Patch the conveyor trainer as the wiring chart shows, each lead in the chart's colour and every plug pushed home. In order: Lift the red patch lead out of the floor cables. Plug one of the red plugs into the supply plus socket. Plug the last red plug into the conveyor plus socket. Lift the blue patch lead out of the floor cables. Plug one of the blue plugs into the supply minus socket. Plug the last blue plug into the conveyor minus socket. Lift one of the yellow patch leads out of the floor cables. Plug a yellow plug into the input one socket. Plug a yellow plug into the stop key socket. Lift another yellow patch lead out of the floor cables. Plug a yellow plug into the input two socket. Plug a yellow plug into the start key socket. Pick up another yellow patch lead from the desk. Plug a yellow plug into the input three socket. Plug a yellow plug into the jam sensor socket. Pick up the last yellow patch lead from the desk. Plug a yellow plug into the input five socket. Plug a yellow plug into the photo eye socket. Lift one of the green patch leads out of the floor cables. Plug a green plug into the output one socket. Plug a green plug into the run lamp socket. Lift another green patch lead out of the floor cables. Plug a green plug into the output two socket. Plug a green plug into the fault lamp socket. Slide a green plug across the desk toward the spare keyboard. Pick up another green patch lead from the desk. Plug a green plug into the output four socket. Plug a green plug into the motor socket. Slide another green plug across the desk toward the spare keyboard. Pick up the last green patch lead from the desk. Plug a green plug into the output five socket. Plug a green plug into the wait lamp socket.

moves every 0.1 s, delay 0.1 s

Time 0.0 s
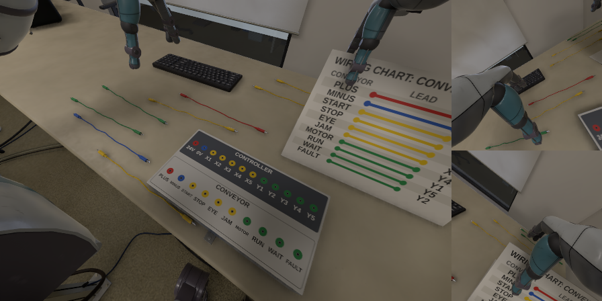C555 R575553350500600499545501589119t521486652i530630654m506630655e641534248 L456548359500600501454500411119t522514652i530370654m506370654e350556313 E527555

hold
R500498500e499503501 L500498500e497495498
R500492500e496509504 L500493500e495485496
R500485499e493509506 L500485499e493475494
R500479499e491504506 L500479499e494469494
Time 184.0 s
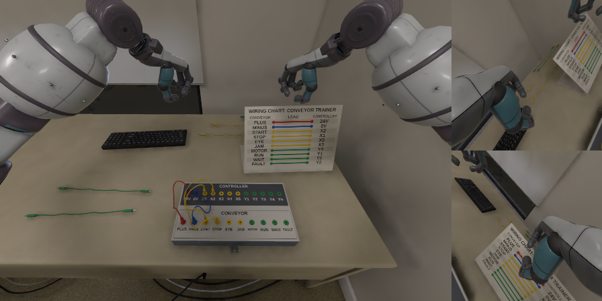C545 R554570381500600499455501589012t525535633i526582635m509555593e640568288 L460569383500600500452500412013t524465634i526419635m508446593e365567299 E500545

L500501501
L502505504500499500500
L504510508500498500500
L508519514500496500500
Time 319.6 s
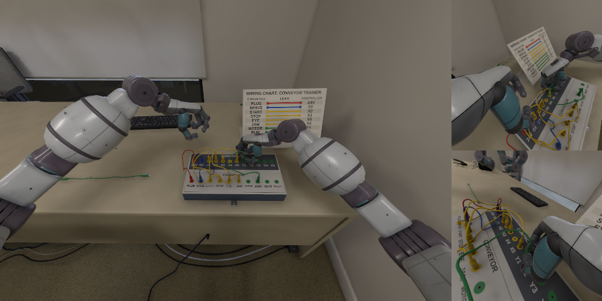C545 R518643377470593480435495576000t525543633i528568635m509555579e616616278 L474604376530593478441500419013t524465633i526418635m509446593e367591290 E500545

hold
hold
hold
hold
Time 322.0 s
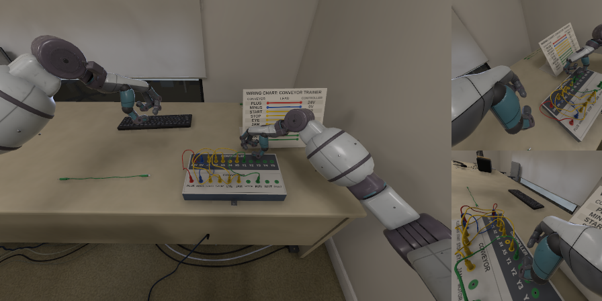C545 R525633380471593480435496576014t524534633i526582635m509555587e619611281 L432582372523597488461497408013t524465633i526418635m509445593e344572271 E500545

R512453507 L455519495501493504500
R513452502500501499500 L455528495501493504500
R517456496500502498500m500500501 L456531495501494504500
R525466488500503497500 L456533494501494504500
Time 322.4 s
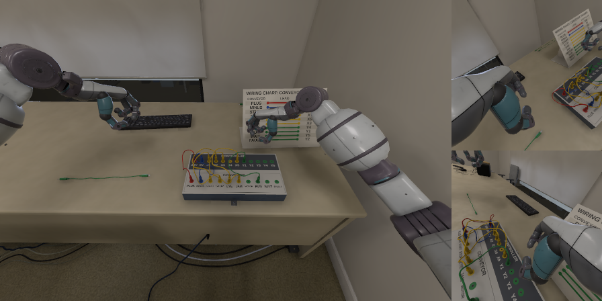C545 R531612383471594480436496576013t524535633i526581635m509555592e623601285 L410590370519598491472496404013t524465633i526418635m509445593e335567254 E500545

R533475482501504497500 L456533494501493504500e486484467
R539484476501505496500 L456532494501493505500
R541489474501505496500 L457531494501493505500
R536492477500504496500 L457533494501493504500
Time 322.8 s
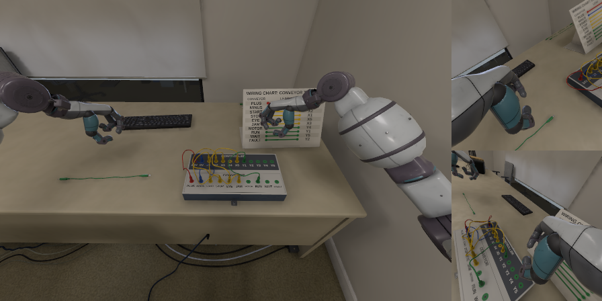C545 R543603377475595483440498580012t524535633i526581635m509555593e632597279 L394602368515599493480496402013t524465633i526418635m509445593e331562244 E500545

R527495482500503497500 L456533495502493504500
R516497490500502498500 L455533495502493504500
R508499495 L456533495501493504500
L456533495501493504500
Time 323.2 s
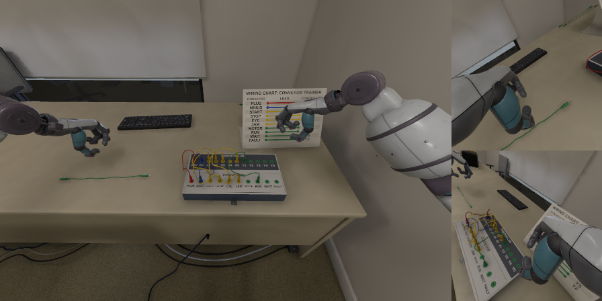C545 R556600369478597486444499583012t524535633i526581635m509555593e642593269 L373617366509600497491498400013t524465633i526418635m509445593e327556234 E500545

L456533495501493504500
L455533495501493505500
L457533495501494505500
L462535495501494504500
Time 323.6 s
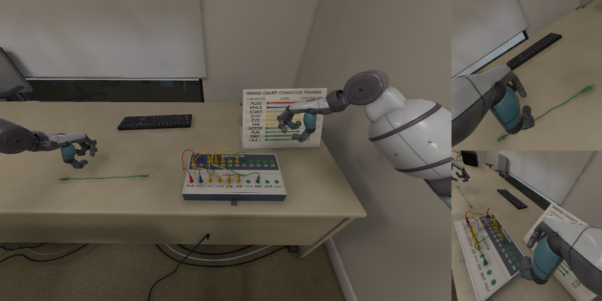C545 R556600368478597486444500583012t524535633i526581635m509555593e642593269 L355631365504600498501498400013t524465633i526418635m509445593e326554230 E500545

L468535496501495503500
L478534497501496502500
L486531498501498502500
L494523499
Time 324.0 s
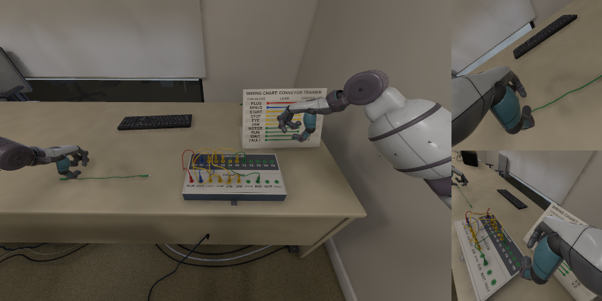C545 R556600368478597486444500583012t524535633i526581635m509555593e642593269 L343645363501600500508500400013t524465633i526418635m509445593e327557229 E500545

L498514500
L500506500
hold
hold
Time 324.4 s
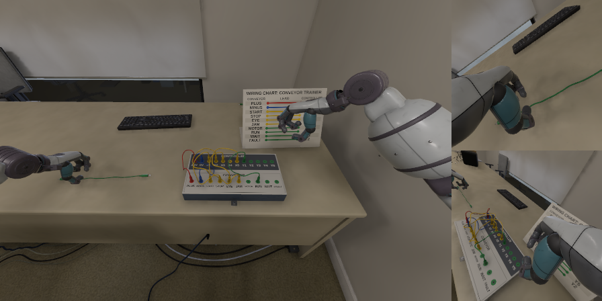C545 R556600369478597486444500583012t524535633i526581635m509555593e642593269 L342651363500600500508500400013t524465633i526418635m509445593e327559230 E500545

L501500500
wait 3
L500501500
L500503500
L500505500
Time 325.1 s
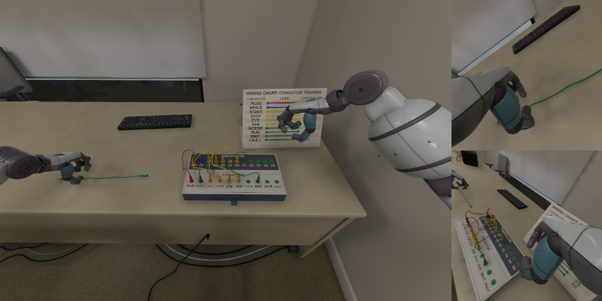C545 R556600369478597486444500583012t524535633i526581635m509555593e642593269 L342651363500600500508500400013t524465633i526418635m509445593e327559230 E500545

L500506501
L500506501500499500500e500500502
Re502497500 L499506500
L499505500
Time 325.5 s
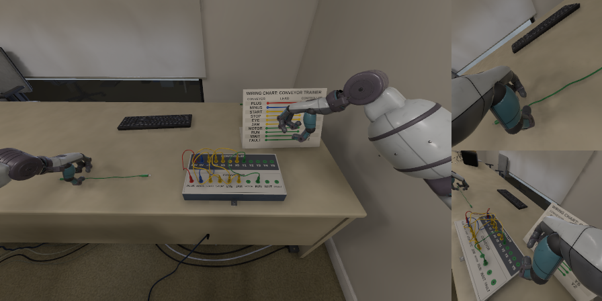C545 R556600368478597486444500583012t524535633i526581635m509555593e642593269 L342653363500600500508500400013t524465633i526418635m509445593e327560231 E500545

L500506500
L500506500
L500505500
L500504500
